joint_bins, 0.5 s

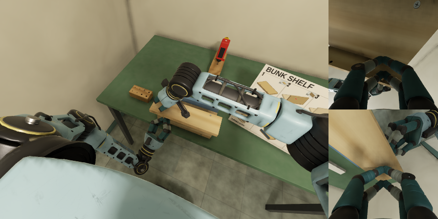R joints 76 -2 -89 85 65 -68 -64, 423 187 201, 19 37 -91, -89 45 0, 0, tips 18 -4 129, 19 5 131, -19 5 130, -19 -4 130. L joints 27 36 -107 80 -93 -102 57, 398 169 111, 88 -13 46, 21 97 -12, 0, tips 18 3 130, 19 -6 131, -19 -3 130, -19 4 129. Torso joints 763. Base. Head 27 56. Camera 117 33 670, 49 25 -83, 45 -89 0

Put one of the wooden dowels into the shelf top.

126 127 126 127 126 130 128 0 128 128 128 128 128 128 128 128 128 128 128 128 130 131 128 134 127 129 125 0 129 123 122 128 134 116 128 133 116 128 122 117 128 128 128 128 128 128
